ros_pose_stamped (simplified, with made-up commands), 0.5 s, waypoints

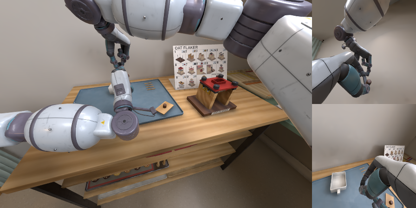R 806 114 234, 16 19 -97, 76 -64 0, 7, tips 22 39 153, 24 78 154, 9 56 79. L 737 84 190, 97 5 -24, -22 -26 -94, 18, tips 22 -31 153, 22 -85 154, 8 -54 93. Camera 264 -9 398, 78 -8 -62, -11 -99 0
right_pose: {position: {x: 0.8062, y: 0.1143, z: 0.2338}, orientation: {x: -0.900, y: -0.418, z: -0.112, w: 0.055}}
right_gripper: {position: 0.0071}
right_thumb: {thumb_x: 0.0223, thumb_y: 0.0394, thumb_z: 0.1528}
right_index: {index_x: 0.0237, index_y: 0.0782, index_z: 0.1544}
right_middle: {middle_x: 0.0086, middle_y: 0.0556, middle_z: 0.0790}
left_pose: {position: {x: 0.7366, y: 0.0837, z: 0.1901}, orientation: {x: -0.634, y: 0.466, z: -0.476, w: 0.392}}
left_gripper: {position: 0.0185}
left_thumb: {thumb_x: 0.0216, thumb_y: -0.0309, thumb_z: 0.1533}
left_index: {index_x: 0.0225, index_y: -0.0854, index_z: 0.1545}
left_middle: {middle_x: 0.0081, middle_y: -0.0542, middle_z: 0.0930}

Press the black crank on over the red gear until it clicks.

right_pose: {position: {x: 0.8062, y: 0.1142, z: 0.2339}, orientation: {x: -0.900, y: -0.418, z: -0.112, w: 0.055}}
right_gripper: {position: 0.0000}
right_thumb: {thumb_x: 0.0242, thumb_y: 0.0524, thumb_z: 0.1489}
right_index: {index_x: 0.0256, index_y: 0.0652, index_z: 0.1505}
right_middle: {middle_x: 0.0086, middle_y: 0.0557, middle_z: 0.0790}
left_pose: {position: {x: 0.7223, y: 0.0820, z: 0.1943}, orientation: {x: -0.633, y: 0.466, z: -0.477, w: 0.393}}
left_gripper: {position: 0.0186}
left_thumb: {thumb_x: 0.0218, thumb_y: -0.0316, thumb_z: 0.1533}
left_index: {index_x: 0.0223, index_y: -0.0851, index_z: 0.1544}
left_middle: {middle_x: 0.0080, middle_y: -0.0544, middle_z: 0.0933}
